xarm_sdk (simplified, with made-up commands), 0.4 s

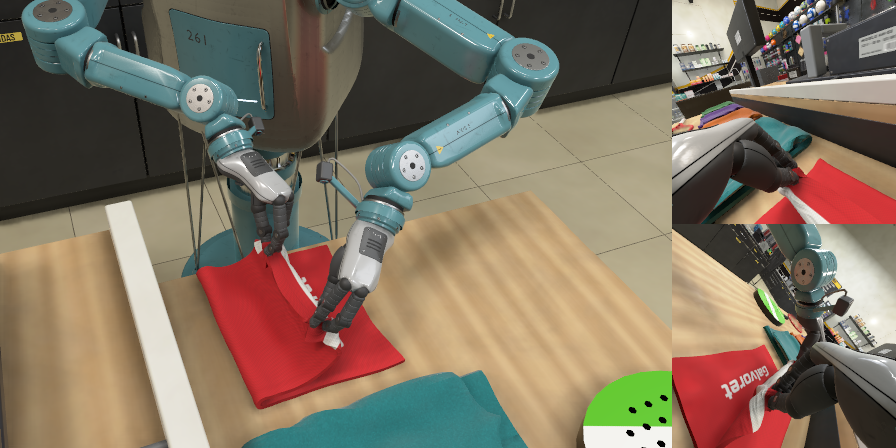R 482 262 871, 27 17 -95, 35 90 26, 1, tips 16 36 125, 21 51 126, 5 51 126. L 587 385 873, 37 -35 -86, -88 -44 -19, 0, tips 15 -38 125, 22 -51 126, 3 -49 126. Camera 1163 611 1561, -71 -26 -65, -38 93 4
right.set_servo_cartesian([481.9, 261.7, 871.0, 164.5, 10.8, 156.0])
right.set_gripper_position(5)
right.move_thumb(16.1, 35.6, 125.2)
right.move_index(21.5, 50.9, 125.8)
right.move_middle(4.8, 51.5, 126.3)
left.set_servo_cartesian([586.5, 384.9, 872.8, -167.3, -27.8, -69.3])
left.set_gripper_position(0)
left.move_thumb(14.8, -37.5, 125.3)
left.move_index(21.8, -51.3, 126.0)
left.move_middle(3.1, -48.7, 125.7)

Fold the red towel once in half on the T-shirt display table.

right.set_servo_cartesian([450.0, 292.4, 844.8, 164.7, 13.1, 160.2])
right.set_gripper_position(0)
right.move_thumb(21.0, 76.9, 102.6)
right.move_index(17.8, 22.7, 110.7)
right.move_middle(4.9, 37.2, 117.9)
left.set_servo_cartesian([552.9, 417.6, 845.1, -165.0, -31.4, -73.8])
left.move_thumb(20.2, -79.7, 102.8)
left.move_index(17.9, -23.7, 111.4)
left.move_middle(5.5, -35.2, 117.7)
